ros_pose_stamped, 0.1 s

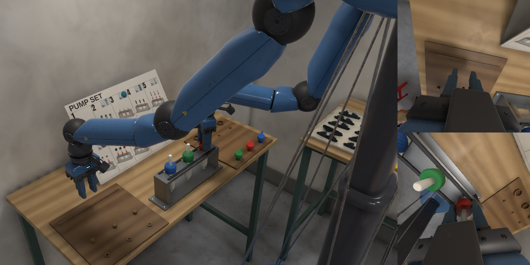R 431 -4 931, -1 0 -100, 86 -51 -1, 38. L 573 394 888, 0 0 -100, 0 -100 0, 30. Base. Camera -261 859 1710, 53 -64 -55, -76 -65 2
right_pose: {position: {x: 0.4309, y: -0.0043, z: 0.9307}, orientation: {x: -0.870, y: -0.493, z: 0.003, w: 0.004}}
right_gripper: {position: 0.0375}
left_pose: {position: {x: 0.5730, y: 0.3944, z: 0.8875}, orientation: {x: 1.000, y: -0.002, z: 0.001, w: 0.001}}
left_gripper: {position: 0.0296}
base: {forward: 0.0000, left: 0.0000, turn_left: 0.000}

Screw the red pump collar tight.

right_pose: {position: {x: 0.4311, y: -0.0043, z: 0.9305}, orientation: {x: -0.881, y: -0.473, z: 0.003, w: 0.005}}
right_gripper: {position: 0.0341}
left_pose: {position: {x: 0.5731, y: 0.3943, z: 0.8874}, orientation: {x: 1.000, y: -0.002, z: 0.001, w: 0.001}}
base: {forward: 0.0000, left: -0.0001, turn_left: 0.000}
